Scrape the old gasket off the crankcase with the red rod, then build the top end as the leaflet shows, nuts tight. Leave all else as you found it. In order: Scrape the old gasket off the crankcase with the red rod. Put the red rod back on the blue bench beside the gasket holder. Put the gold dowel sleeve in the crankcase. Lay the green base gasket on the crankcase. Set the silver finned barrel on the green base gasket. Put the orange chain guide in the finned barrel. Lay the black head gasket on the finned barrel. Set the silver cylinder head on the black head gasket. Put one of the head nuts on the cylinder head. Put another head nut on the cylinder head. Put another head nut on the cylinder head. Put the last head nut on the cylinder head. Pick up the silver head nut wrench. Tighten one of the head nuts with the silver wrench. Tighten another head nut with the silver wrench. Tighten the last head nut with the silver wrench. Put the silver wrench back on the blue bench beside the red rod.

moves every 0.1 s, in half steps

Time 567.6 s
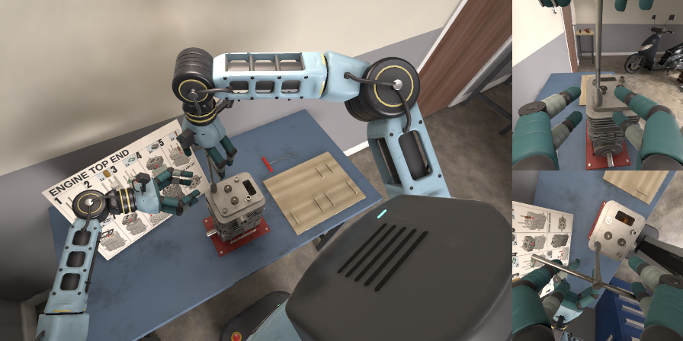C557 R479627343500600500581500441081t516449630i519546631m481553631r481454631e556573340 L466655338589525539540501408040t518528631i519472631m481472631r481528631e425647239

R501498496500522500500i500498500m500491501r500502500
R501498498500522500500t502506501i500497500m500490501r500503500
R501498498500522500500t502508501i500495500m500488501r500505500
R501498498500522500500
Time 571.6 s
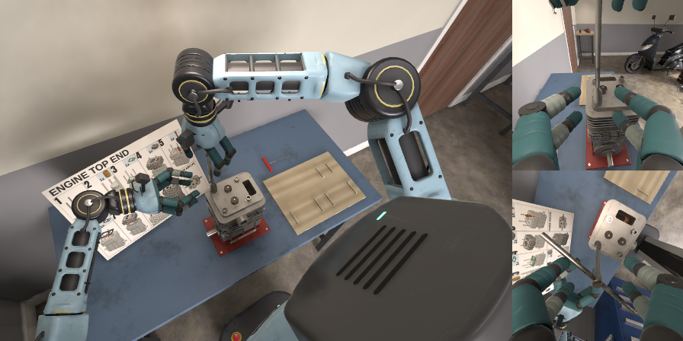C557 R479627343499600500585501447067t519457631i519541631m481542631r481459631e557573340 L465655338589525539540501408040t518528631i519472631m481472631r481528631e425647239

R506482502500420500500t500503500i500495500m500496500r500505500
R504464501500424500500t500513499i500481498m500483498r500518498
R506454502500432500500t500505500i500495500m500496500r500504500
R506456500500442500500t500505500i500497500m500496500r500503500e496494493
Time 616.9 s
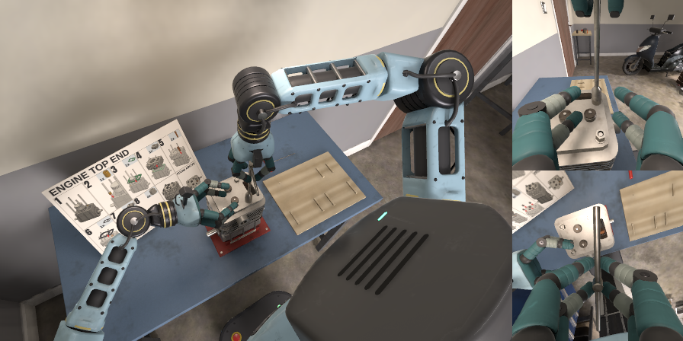C557 R504629335500600500598500521004t519489631i519509631m481510631r481491631e580573346 L490655330589525539540501408040t518528631i519472631m481472631r481528631e426651233

Rt500504500i500495500r500505500
Rt500504500m500495500
Rt500505500
Rt500505498i500491496m500491496r500509496
Rt500518490i500471482m500472483r500529482
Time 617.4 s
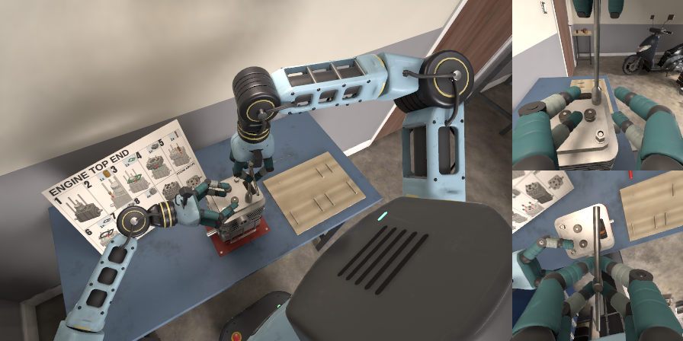C557 R504629335500600500598500521000t519494631i519506631m481506631r481494631e580573346 L490655330589525539540501408040t518528631i519472631m481472631r481528631e426651233

Rt500531477i500456459m500456460r500544459
Rt500537466i500452440m500452441r500548440
Rt500536467
R502498499t500535468m500453442
R502492499t499534470i500452440
R502486501
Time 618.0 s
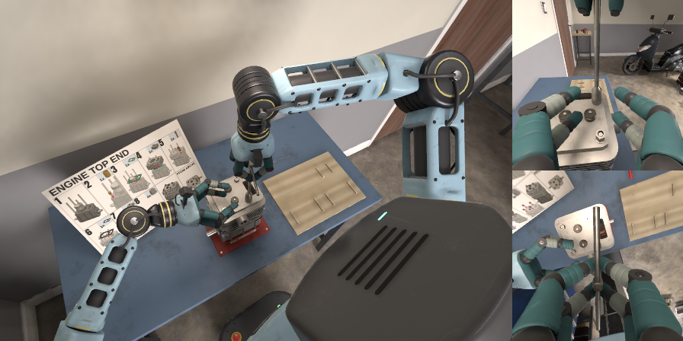C557 R504628335500600500598500521000t519497629i519505631m481505630r481496631e580573346 L490655330589525539540501408040t518528631i519472631m481472631r481528631e426651233

R502482501
R502480501t500534470
R502478501r500548440
R502472501t501532473
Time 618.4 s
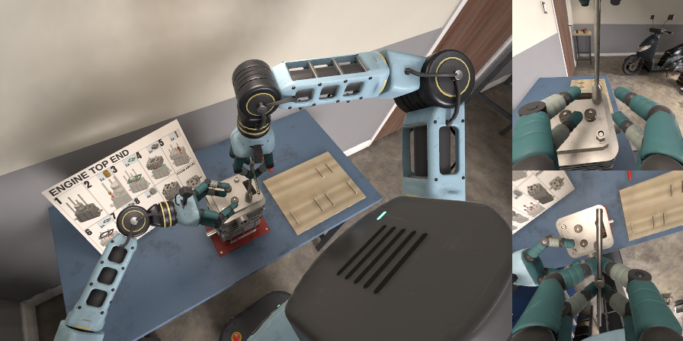C557 R504626336500600500598500521000t518499627i519505631m481505631r481496631e580573345 L490655330589525539540500408040t518528631i519472631m481472631r481528631e426651233

R501462498
R501448496
R501446496
R501450496t500531473i500451438m500459450r500551436
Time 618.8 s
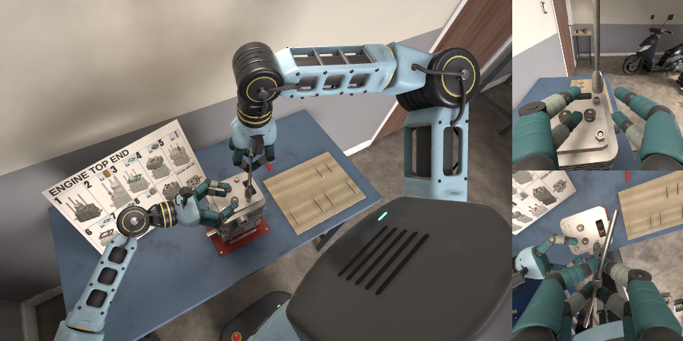C557 R504618335500600500598500521000t518499627i519505632m481499627r481493633e580571344 L490655330589525539540501408040t518528631i519472631m481472631r481528631e426651233

R501466498m500459451
hold
R502494499
hold
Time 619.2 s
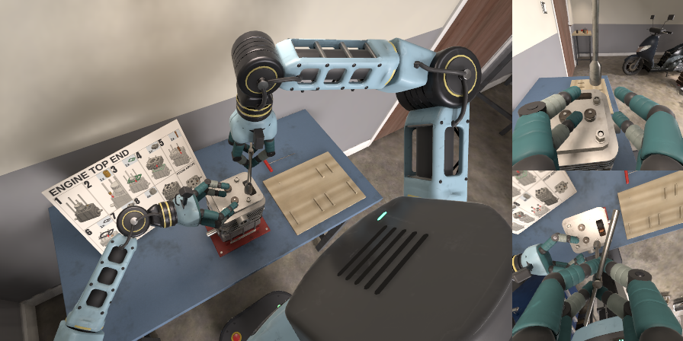C557 R503615335500600500598500521000t518499627i519506632m481499627r481493633e579570343 L490655330589525539540501408040t518528631i519472631m481472631r481528631e426651233

hold
R526498521 L480486482
R547498543 L457474466
R566498563e563518512 L437466448
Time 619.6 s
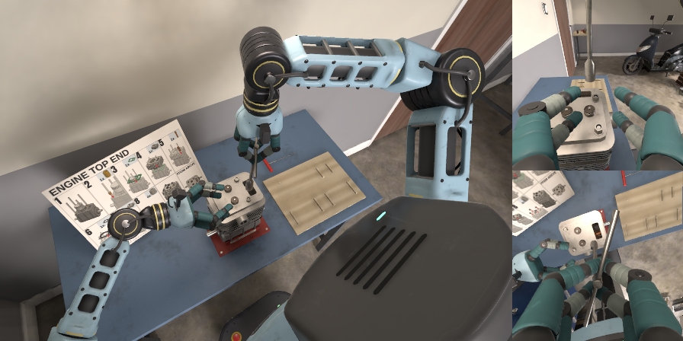C557 R507615340500600500598500521000t518499627i519506632m481499627r481493633e582571344 L486653327589525539540501408040t518528631i519472631m481472631r481528631e425649231

R573498569e566520509 L427464438499500502500
R574498571502500501500e566522507 L426462429498502508500
R576502572e563526506 L425460425495502513500
R576510574 L424460420491502520500
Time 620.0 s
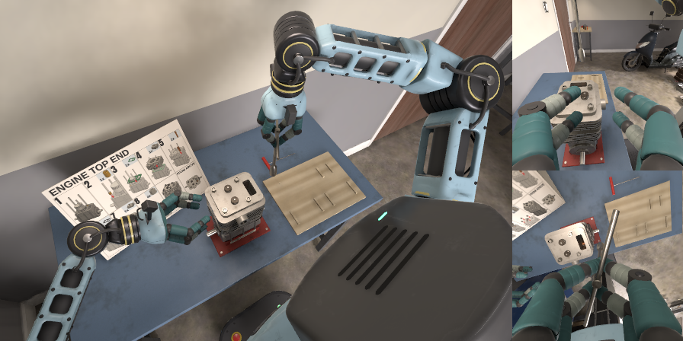C557 R519615352499600500598501521000t518499627i519506632m481499627r481493633e594574346 L473647316587530539540501408040t518528631i519472631m481472631r481528631e421641219

R572518579501498498500 L422462418487502526500
R566532579501496498500 L421464413486502529500
R556544577 L422466409486502531500
R543558571502494501500 L425466406485502533500
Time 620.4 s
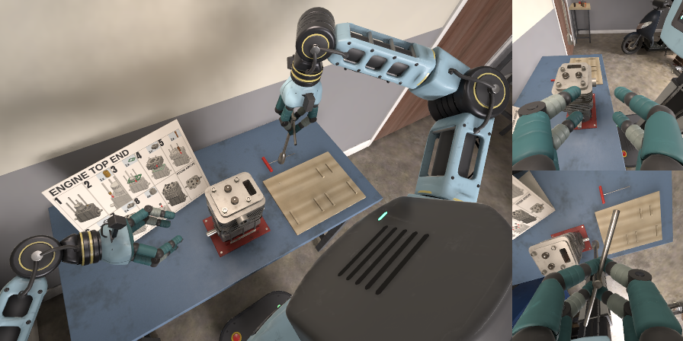C557 R530621365499600499597501523000t518499627i519506632m481499627r481493633e602581347 L460641302581547536540501409040t518528631i519472631m481472631r481528631e418627206

R532568566502492501500 L430466405485502533500
R523576562502492501500 L438470414486502529500
R518582558502492499500e505530512 L449476427488502524500
R516586556502492499500e501528511 L468486450492502516500
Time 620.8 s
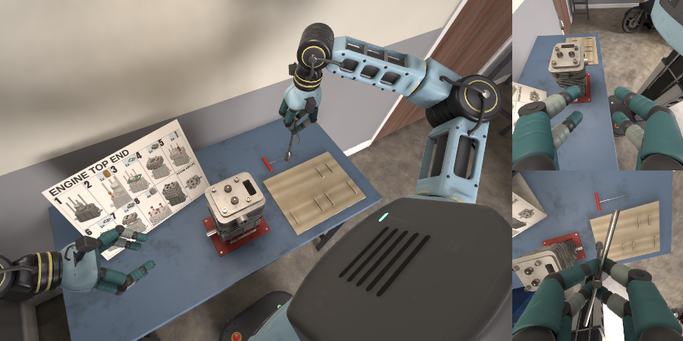C557 R533633376499600500596501527000t518499627i519506632m481499627r481493633e605587349 L449637289572562532540501408040t518528631i519472631m481472631r481528631e422608195

R514588555502490501500e499530512
R514588555502490501500e497530512
R514590555502490501500
R515590554502490501500
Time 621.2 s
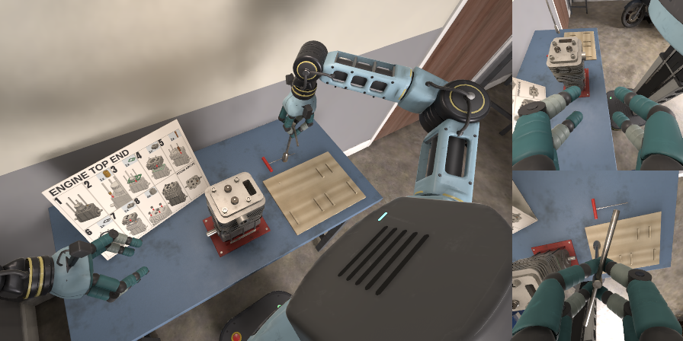C557 R535648385500600499595500532000t518499627i519506632m481499627r481493633e605592351 L448637287571564531540500408040t518528631i519472631m481472631r481528631e423604193

R517588552502492501500
R515584552502492501500
R511582554502492501500
R505576551502490501500
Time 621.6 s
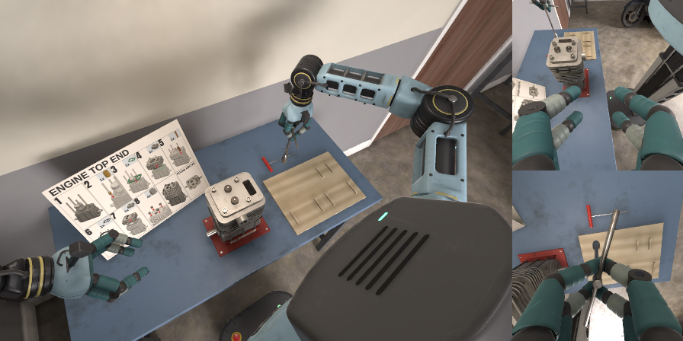C557 R538663394500600499593500537000t518499627i519506632m481499627r481493633e603597353 L448637287570564531540500408040t518528631i519472631m481472631r481528631e423604193

R505568545
R503546530502494501500
hold
hold
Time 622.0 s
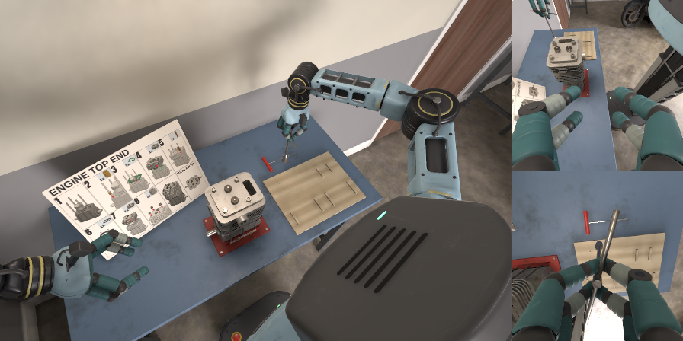C557 R538670399500600499592500540000t518499627i519506632m481499627r481493633e599601355 L448637287571564531540500408040t518528631i519472631m481472631r481528631e423604193

hold
R502498499501500502500
hold
hold
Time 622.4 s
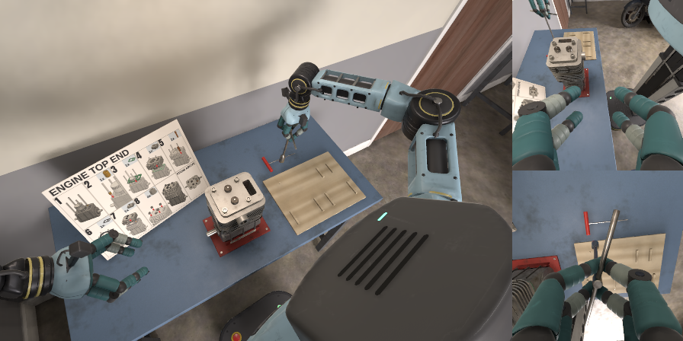C557 R538670399499600500592501540000t518499627i519506632m481499627r481493633e600601355 L448637287571564531540500408040t518528631i519472631m481472631r481528631e423604193

hold
B500497502
B502488510
B504476520
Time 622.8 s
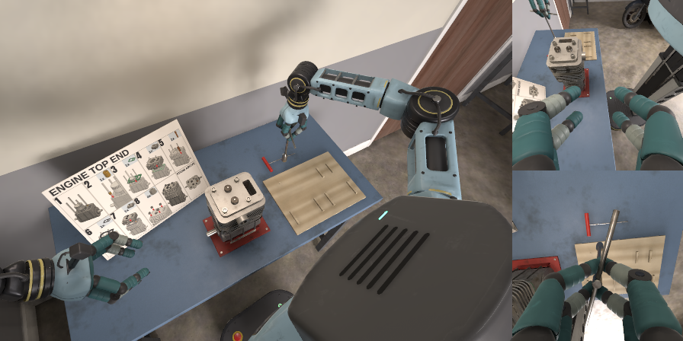C557 R536670400499600500591501541000t518499627i519506632m481499627r481493633e600601357 L449637286570564532541500409040t518528631i519472631m481472631r481528631e425604193

B506464531
B508454539
B509446545
B510441549
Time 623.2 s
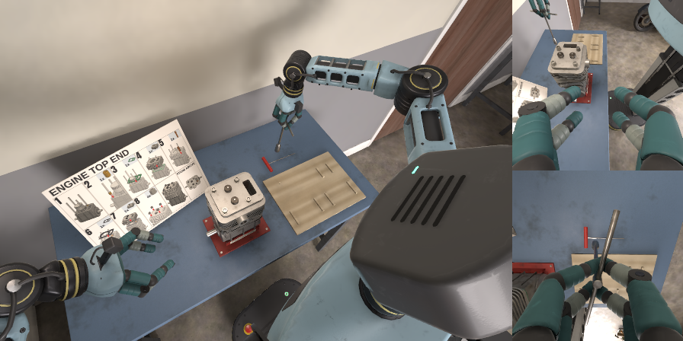C557 R534670412499600500586501550000t518499627i519506632m481499627r481493633e601601375 L459637289566564539550500414040t518528631i519472631m481472631r481528631e445604193

B511439551
B511441550
B510445546
B509452540
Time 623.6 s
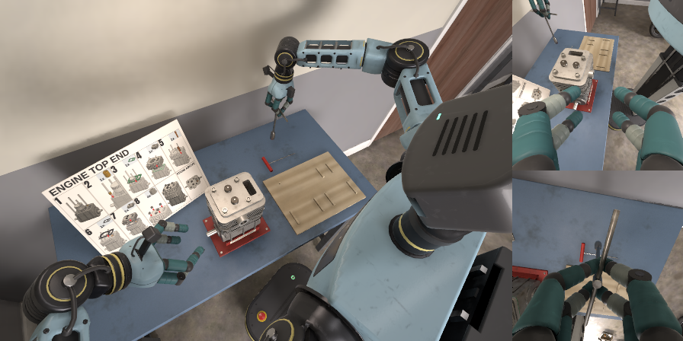C557 R528671429499600500577501564000t518499627i519506632m481499627r481493633e599601400 L473637295559564549564500423040t518528631i519472631m481472631r481528631e472604197

B507461533
B504472524
R498494491 B502485513
hold
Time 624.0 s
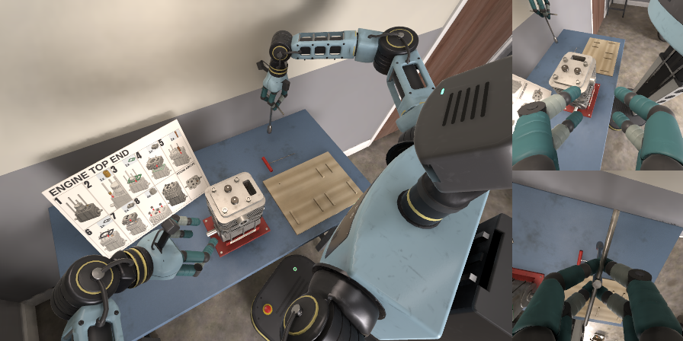C557 R524671435499600499573501568000t518499627i519506632m481499627r481493633e597601413 L478637298556564553568500427040t518528631i519472631m481472631r481528631e486604201

hold
hold
hold
hold
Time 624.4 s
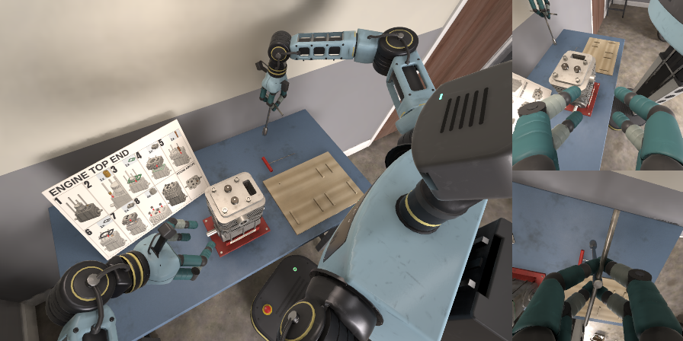C557 R523670433499600500573501568000t518499627i519506632m481499627r481493633e597601413 L477637297556564553568500427040t518528631i519472631m481472631r481528631e485604201

R509520504
R511542505
R511556505
R513560505
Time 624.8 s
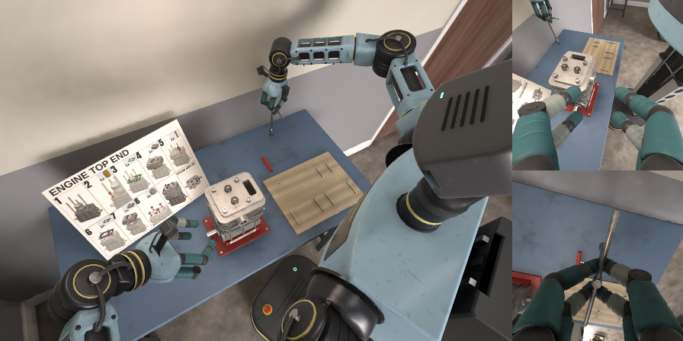C557 R525677435499600500573501568000t518499627i519506632m481499627r481493633e597603413 L477637297556564553568500427040t518528631i519472631m481472631r481528631e485604201

R514558504
R515558504500500500500
R515560504
R513558507
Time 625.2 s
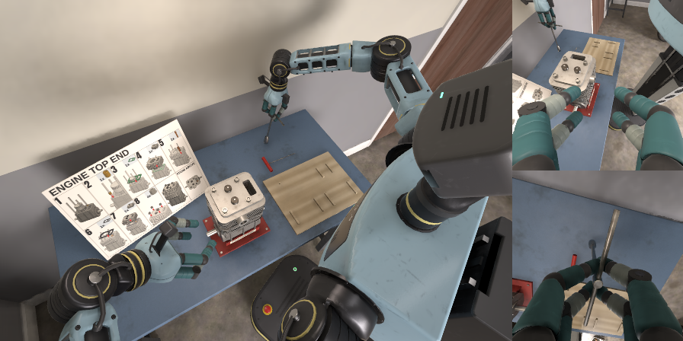C557 R527687436500600499573501568000t518499627i519506632m481499627r481493633e597607414 L477637297556564553568500427040t518528631i519472631m481472631r481528631e485604201

R516546508
R524528510
R533512515
R541504517
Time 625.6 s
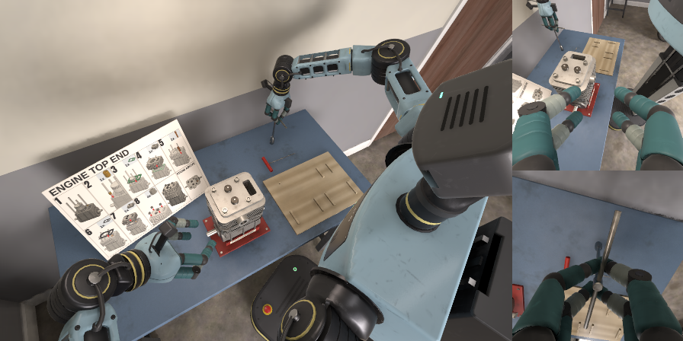C557 R531692438499600499573501568000t518499627i519506632m481499627r481493633e598609414 L477637297556564553568500427040t518528631i519472631m481472631r481528631e485604201

R548506523i500451438
R553510528
R559516534
R565522538
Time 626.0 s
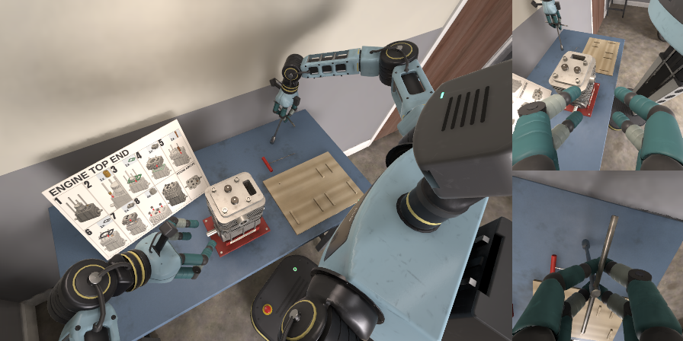C557 R539694443499600499573501568000t518499627i519506632m481499627r481493633e604610414 L477637297556564553568500427040t518528631i519472631m481472631r481528631e485604201

R569528539e532508496
R569536539e527508499
R567544536
R564552533
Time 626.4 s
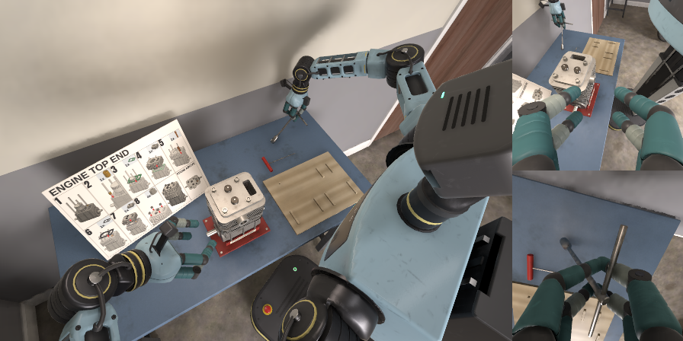C557 R550700449499600499573501568000t518499627i519506632m481499627r481493633e610612414 L477637297556564553568500427040t518528631i519472631m481472631r481528631e485604201

R561560528
R556564525
R550568521
R545570518
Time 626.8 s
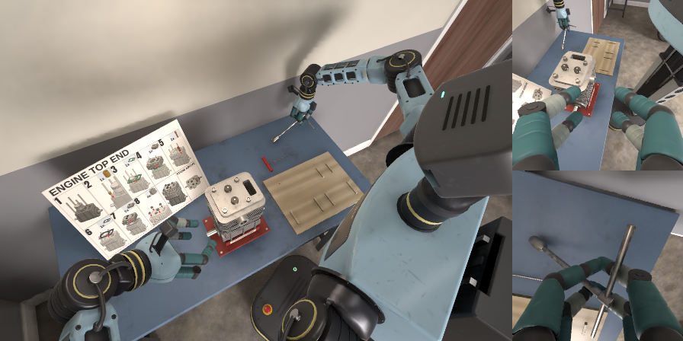C557 R558710453499600499573501568000t518499627i519506632m481499627r481493633e611616413 L477637298556564553568500427040t518528631i519472631m481472631r481528631e485604201

R535568515
R528564513
R516556508
R511550505
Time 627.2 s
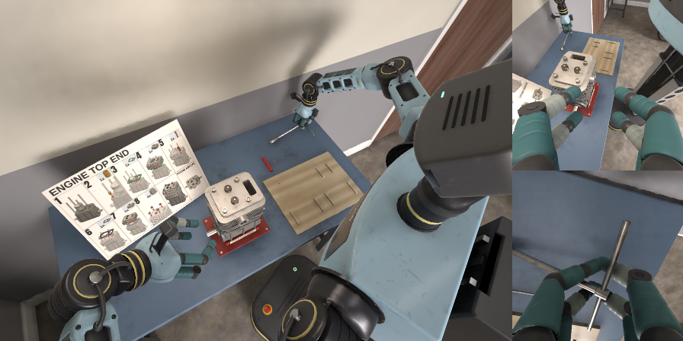C557 R563721456499600499573501568000t518499627i519506632m481499627r481493633e609621413 L477637298556564553568500427040t518528631i519472631m481472631r481528631e485604201

R508548500
R509544498
R505530497
hold
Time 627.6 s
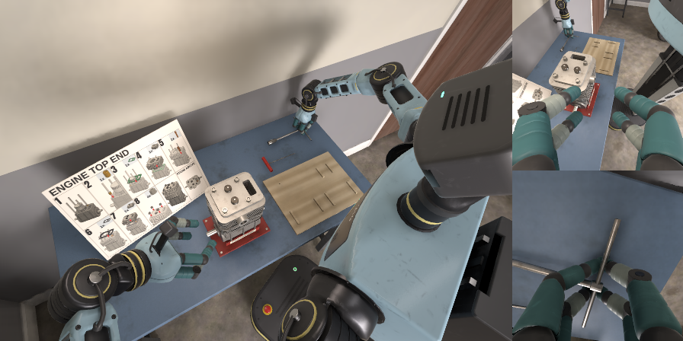C557 R564729456499600499573501568000t518499627i519506632m481499627r481493633e606626413 L477637297556564553568500427040t518528631i519472631m481472631r481528631e485604201

hold
hold
hold
R502500501
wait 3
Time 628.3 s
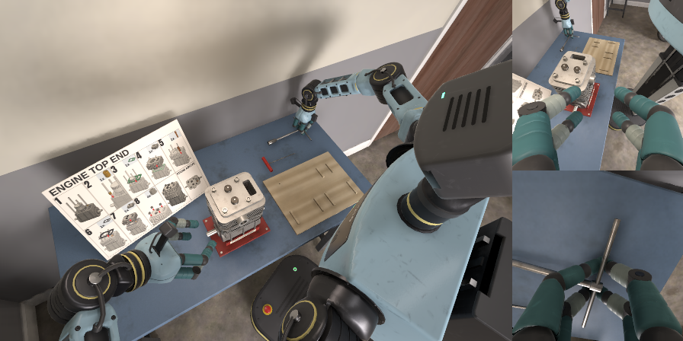C557 R564729456499600499573501568000t518499627i519506632m481499627r481493633e606626413 L477637297556564553568500427040t518528631i519472631m481472631r481528631e485604201

R502500499500500500500
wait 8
Rt501529476i500452443m500461455r500550441
Rt501518489i500463469m500473478r500539468
Rt501500501i500490493m500498499r500512492
Rt500491504i500504499m500511504r500498498
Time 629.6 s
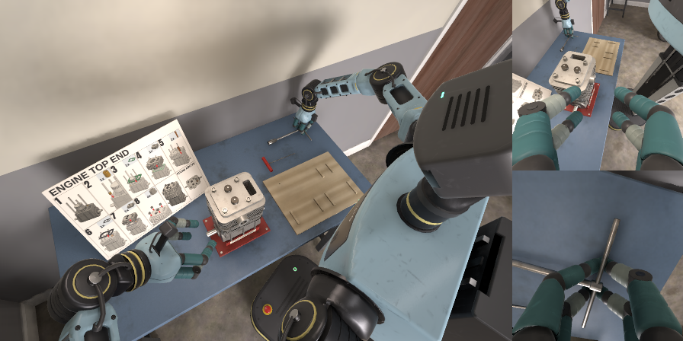C557 R564728456499600499573501568000t519499627i519507632m481499627r481492633e606626413 L477637297556564553568500427040t518528631i519472631m481472631r481528631e485604201

Rr500498498
hold
Rt500495501i500503499m500506501r500497499
R501496498i500503500m500504501
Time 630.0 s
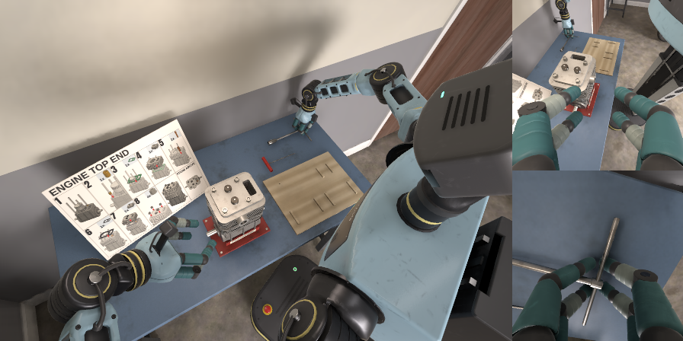C557 R564729456499600499573501568003t518491631i519510631m481509631r481489631e606626413 L477637298556564553568500427040t518528631i519472631m481472631r481528631e485604201

Rt500495501i500507500m500506501r500495500
Ri500506500r500495500
Rt500497500i500505500m500503500
Rr500499500
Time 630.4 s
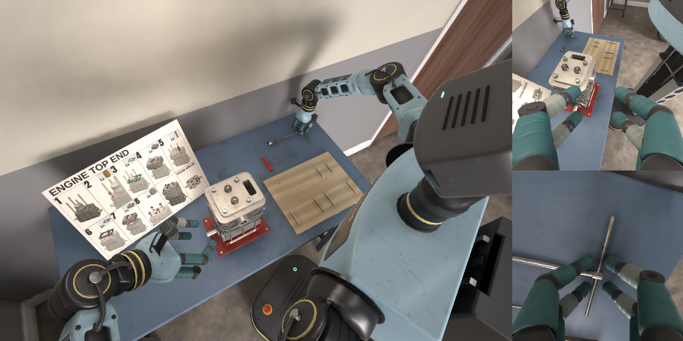C557 R564729456499600499573501568015t518485631i519517631m481514631r481484631e606626413 L477637298556564553568500427040t518528631i519472631m481472631r481528631e485604201

Rt500492500i500507500m500509500r500493500
Rt500492500i500506500
hold
hold
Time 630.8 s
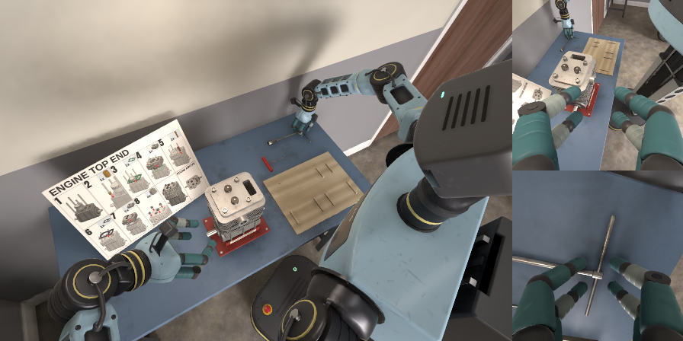C557 R564728456499600499573501568028t518478631i519522631m481522631r481478631e606626413 L477637297556564553568500427040t518528631i519472631m481472631r481528631e485604201

hold
hold
R501486498t500497500i500503500m500503500r500497500
R501460498
R506430491t500495500i500505500m500504500r500495500
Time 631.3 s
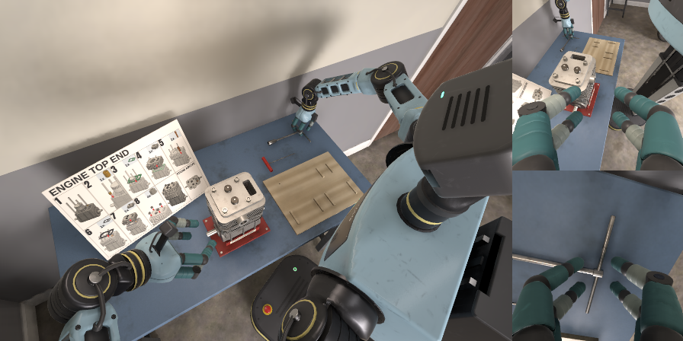C557 R564727456499600499573501568034t518475631i519525631m481525632r481475631e607624413 L477637298556564553568500427040t518528631i519472631m481472631r481528631e485604201

R515404475i500503500
R527390451
R537384429r500499500
R544382412
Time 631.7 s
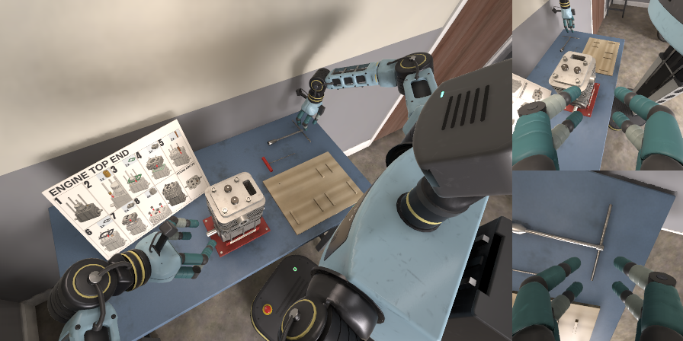C557 R568710450499600500573501568040t518472631i519528631m481527632r481472631e622616411 L477637298556564553568500427040t518528631i519472631m481472631r481528631e485604201

R546384404
R546386402
R545390406
R539400415
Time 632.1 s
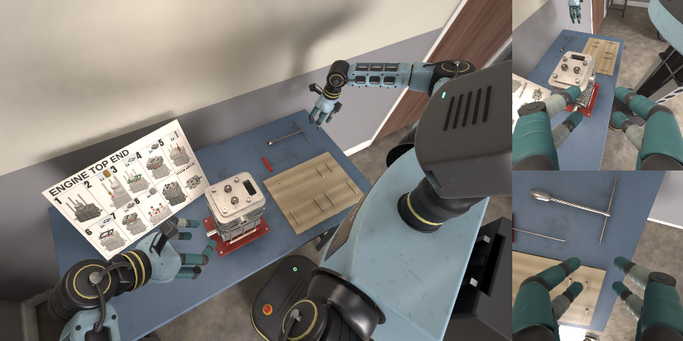C557 R574693437498600500573501568040t518472631i519528631m481528632r481472631e642614402 L477637297556564552568500427040t518528631i519472631m481472631r481528631e485604201

R531418429
R521440450
R511466472
R505484487
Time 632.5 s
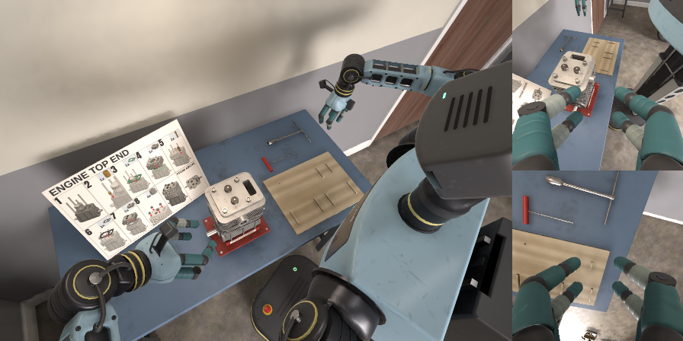C557 R579680425499600500573501568040t518472631i519528631m481528632r481472631e650616396 L477637297556564553568500427040t518528631i519472631m481472631r481528631e485604201

hold
hold
hold
hold
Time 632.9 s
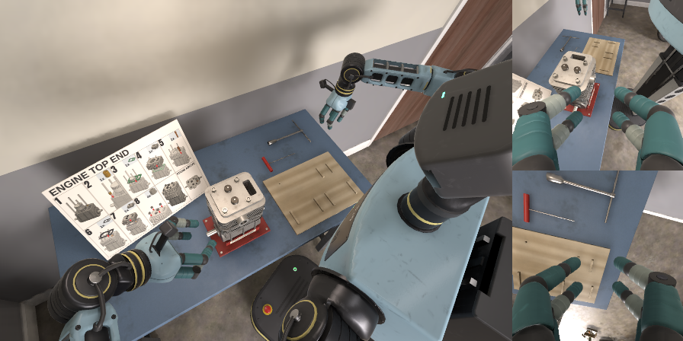C557 R579679425499600499573501568040t518472631i519528631m481528632r481472631e650616396 L477637298556564553568500427040t518528631i519472631m481472631r481528631e485604201

hold
hold
R501500498
hold
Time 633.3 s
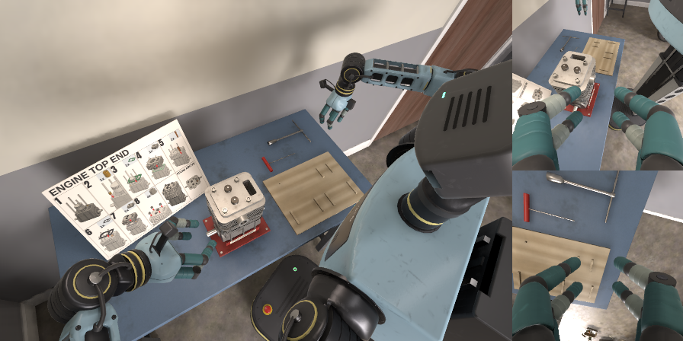C557 R579679425499600499573501568040t518472631i519528631m481528632r481472631e650616396 L477637297556564553568500427040t518528631i519472631m481472631r481528631e485604201

hold
R501498498
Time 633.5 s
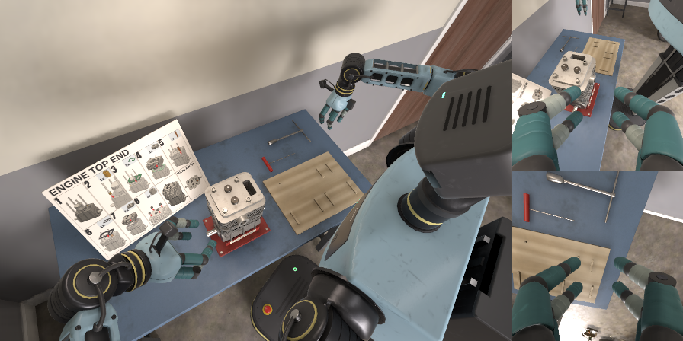C557 R579679425499600499573501568040t518472631i519528631m481528632r481472631e649615396 L477637297556564553568500427040t518528631i519472631m481472631r481528631e485604201

done
